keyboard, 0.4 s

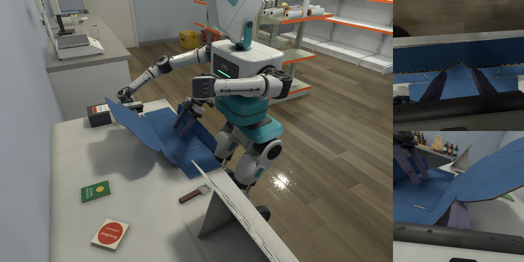R -300 693 1032, 51 24 -83, -83 -14 -55, 0. L -100 711 1008, -54 80 -27, 50 5 -86, 66. Base. Camera 1522, -1 58 81, 100 1 0

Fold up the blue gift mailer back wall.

R> a1 s1 L> d7 r22 s12 i12 q6 l3 x2
